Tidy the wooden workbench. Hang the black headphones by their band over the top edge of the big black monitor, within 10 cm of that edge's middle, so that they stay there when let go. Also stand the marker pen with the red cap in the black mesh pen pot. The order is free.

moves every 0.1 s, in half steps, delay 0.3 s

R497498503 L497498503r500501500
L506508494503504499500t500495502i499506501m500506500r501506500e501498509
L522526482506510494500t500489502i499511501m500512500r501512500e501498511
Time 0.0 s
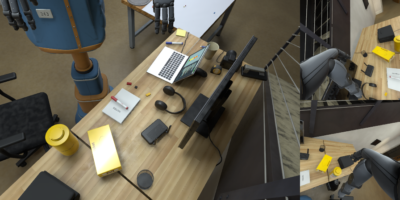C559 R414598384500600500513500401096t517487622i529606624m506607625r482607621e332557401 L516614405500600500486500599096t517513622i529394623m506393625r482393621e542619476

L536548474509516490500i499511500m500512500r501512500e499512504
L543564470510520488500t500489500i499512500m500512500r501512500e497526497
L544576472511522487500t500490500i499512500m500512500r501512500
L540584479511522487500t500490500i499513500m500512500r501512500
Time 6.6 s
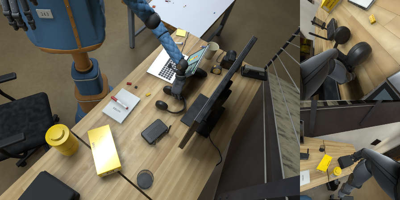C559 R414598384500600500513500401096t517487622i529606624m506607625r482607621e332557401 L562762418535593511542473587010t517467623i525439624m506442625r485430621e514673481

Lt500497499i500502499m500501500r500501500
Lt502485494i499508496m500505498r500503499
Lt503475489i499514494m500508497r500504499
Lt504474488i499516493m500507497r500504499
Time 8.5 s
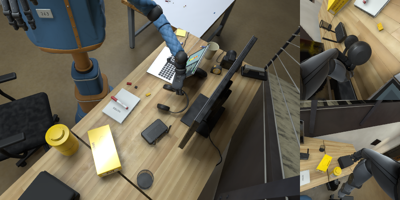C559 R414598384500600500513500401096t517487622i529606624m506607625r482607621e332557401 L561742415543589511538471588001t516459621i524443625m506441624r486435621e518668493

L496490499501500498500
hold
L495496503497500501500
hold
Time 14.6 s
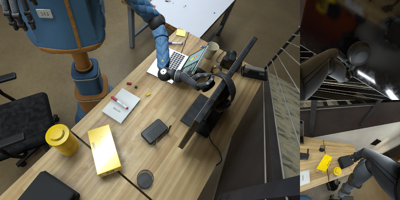C559 R414598384500600500513500401096t517487622i529606624m506607625r482607621e332557401 L584678389589464527467490594001t517461622i524445624m506443624r486437620e520667471

hold
L497500503t503484494i499514494m500505498r500501500
Lt501494498i500505498m500502499
L495500503502500501500t500501500i500499500m500499500r500499500
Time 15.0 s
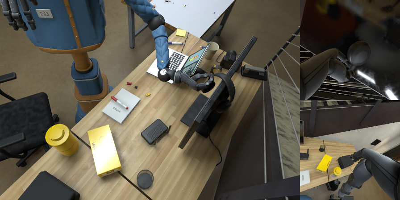C559 R414598384500600500513500401096t517487622i529606624m506607625r482607621e332557401 L584679389589464527467490594001t517461622i524445624m506443624r486438620e519667470

Lt500501500i500499500m500499500r500498500
Lt500502500i500499500m500498500r500497500
Lt500502500i500499500m500498500r500497500
Lt500506500i501494499m500494500r499494500
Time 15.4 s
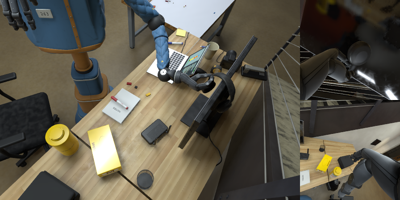C559 R414598384500600500513500401096t517487622i529606624m506607625r482607621e332557401 L584679389589464527467490594003t517462623i524443625m506442624r486438620e519667470

Lt500512500i501486499m500489500r499488501
Lt500517501i502483499m500486501r499484501
Lt500514501i502480499m500488501
Li501490500r500495500
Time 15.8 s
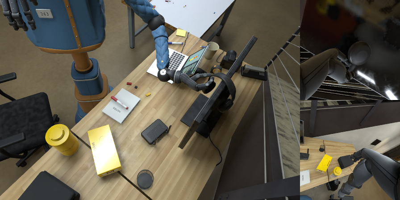C559 R414598384500600500513500401096t517487622i529606624m506607625r482607621e332557401 L584679389589464527467489594009t517465623i525440625m506439624r486433620e519667470

Li500499501m500497500r500501500
Li500504501r500503500
Lr500504500
L496494501i500502500
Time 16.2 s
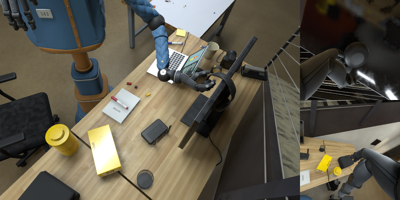C559 R414598384500600500513500401096t517487622i529606624m506607625r482607621e332557401 L584680389589464527467489594044t517482624i527419624m506424625r484418621e519667470

L485496493
L471496485
L451496476
L433496474
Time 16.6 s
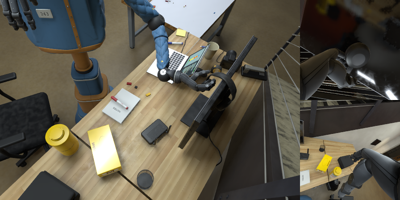C559 R414598384500600500513500401096t517487622i529606624m506607625r482607621e332557401 L583679389589464527467489594044t517483624i526423625m506423625r485422621e519667470

L411496489
L400494506
L407496523
L423496532e487514521
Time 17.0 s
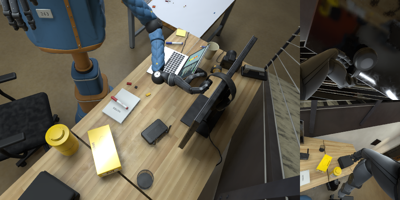C559 R414598384500600500513500401096t517487622i529606624m506607625r482607621e332557401 L574679384589464527467489594044t517483624i526423625m506423625r485422621e515671467

L452496525
L479498512
hold
hold
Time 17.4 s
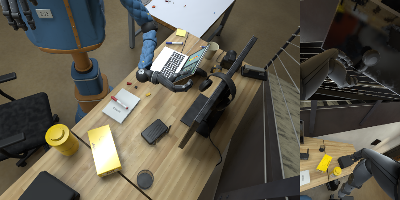C559 R414598384500600500513500401096t517487622i529606624m506607625r482607621e332557401 L554679387590465527468489594044t517483624i526423625m506423625r485422621e511675471

hold
hold
hold
L497496503t500503500i500496501m500498500r500502500
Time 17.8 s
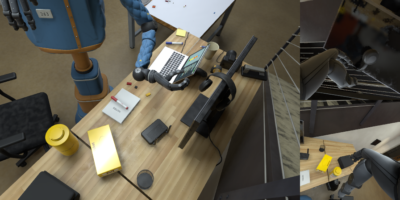C559 R414598384500600500513500401096t517487622i529606624m506607625r482607621e332557401 L552679388589464527467489594044t517483624i526423625m506423625r485422621e510676472

Lt500512501i501487502m500491501r501513496
Lt500522500i502477500m500480501r502529479
Lt500522499i502478498m500475500r502532460
Lt500518497i501488498m500480499r501521458
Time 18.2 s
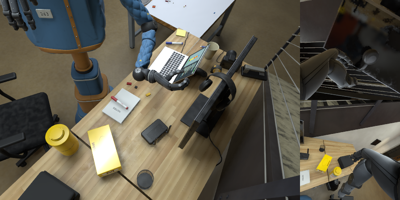C559 R414598384500600500513500401096t517487622i529606624m506607625r482607621e332557401 L552679388589464527467489594045t517484624i526422625m506423625r485423621e510676472

Li501494498r500508473
hold
Lr500500494
Lr500499496
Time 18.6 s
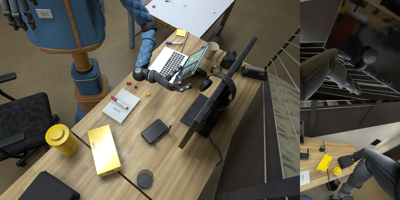C559 R414598384500600500513500401096t517487622i529606624m506607625r482607621e332557401 L552679388589464527467489594092t517507624i529398625m506399626r487457588e510676472

hold
hold
hold
hold
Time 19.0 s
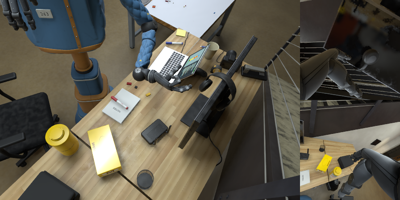C559 R414598384500600500513500401096t517487622i529606624m506607625r482607621e332557401 L552679388589464527467489594096t517513622i529397625m506393625r487460567e510676472

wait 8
L497498503t500496501i500499500m500501500
L491512501499504508500t500488502i500504500m500506500
L483528501501510517500t500483501i499510500m500512499
L476538503501512523500t500486501i499512500m500511500
L471544506501514530500t500489500i499511500m500511500
L465546506502514532500t500488500i499511500m500512500
L462544509502514532500t500487500i499511500m500512500
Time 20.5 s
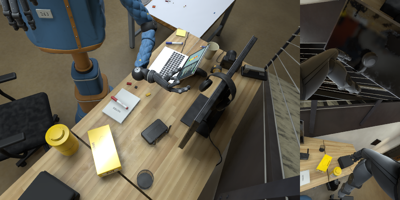C559 R414598384500600500513500401096t517487622i529606624m506607625r482607621e332557401 L551683388592470524471487595084t517502624i528403625m506400625r487460567e510676473

L459544510502514532500t500488500i499511500m500512500
L455542511502514532500t500491500i499511500m500512500
L452538514502514532500t500499500i499505500m500511500
L449536515502514532500t500498500i500504500m500505500
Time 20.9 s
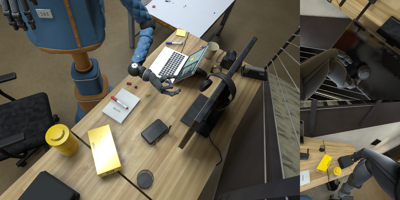C559 R414598384500600500513500401096t517487622i529606624m506607625r482607621e332557401 L544694388599492513485480597053t517486624i527418625m506415625r487460567e508677479

L447536515502514532500i500503500e503494524
L445536516502514532500t501490498i499507499m500503499r500500498
L442534517504514533500t500499500i500502500m500501500r500500499
L442532517504512533500t500501500i500499500m500501500
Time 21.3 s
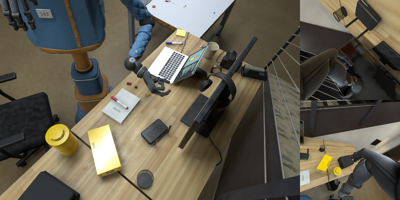C559 R414598384500600500513500401096t517487622i529606624m506607625r482607621e332557401 L534705390599517503501477597035t517480624i526427625m506428625r487460567e507677486

L440532519504512533500r500500501
L437532520504512535500
L435532519504512535500
L435532519504512533500
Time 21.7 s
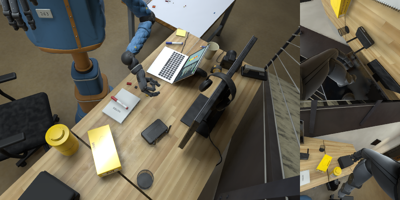C559 R414598384500600500513500401096t517487622i529606624m506607625r482607621e332557401 L521714393591541494517476596029t517476623i526431625m506429624r487460566e508676491

L433530519504512533500
L433530521504512533500
L431532520504512533500
L431532520504514533500
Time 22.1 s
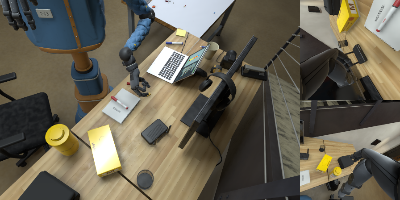C559 R414598384500600500513500401096t517487622i529606624m506607625r482607621e332557401 L507722397577563487532480593031t517477623i526430625m506429624r487460567e507675496

L431532518504512535500
L431532518506512535500
L429532518506512533500
L429532518504512533500
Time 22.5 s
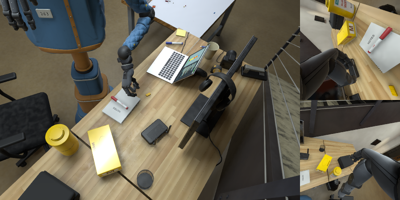C559 R414598384500600500513500401096t517487622i529606624m506607625r482607621e332557401 L491730401557580483545486588031t517477623i526430625m506429624r487460567e507675499

L432532516504512533500
L436530516506510529500
L448524513505508525500
L460518508502508520500
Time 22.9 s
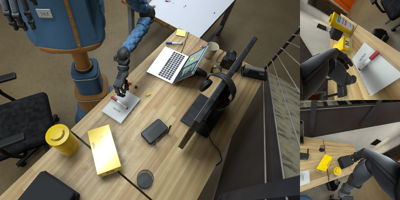C559 R414598384500600500513500401096t517487622i529606624m506607625r482607621e332557401 L475739404533593483555496583031t517477623i526430625m506429624r487460567e507674499

L477510505501504511500
L488504505501502504500
hold
hold
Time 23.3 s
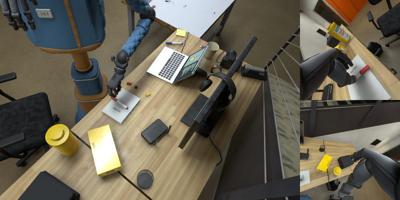C559 R414598384500600500513500401096t517487622i529606624m506607625r482607621e332557401 L463745407514598484561504579031t517477623i526430625m506429624r487460567e508675496

hold
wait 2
L500498500
hold
hold
